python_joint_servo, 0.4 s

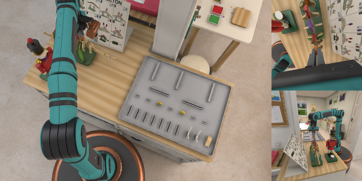R joints -29 3 94 0 83 118, 612 304 238, 0 0 -100, 100 1 0, 5. Base. Camera 135 -189 1146, 32 13 -94, 39 -92 1
arm.servo_j([-0.504, 0.055, 1.647, 0.000, 1.442, 2.063])
arm.gripper.move(0.005)
base.move(0.000, 0.000, 0.000)

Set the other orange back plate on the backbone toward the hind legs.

arm.servo_j([-0.504, 0.059, 1.651, 0.000, 1.434, 2.063])
arm.gripper.move(0.000)
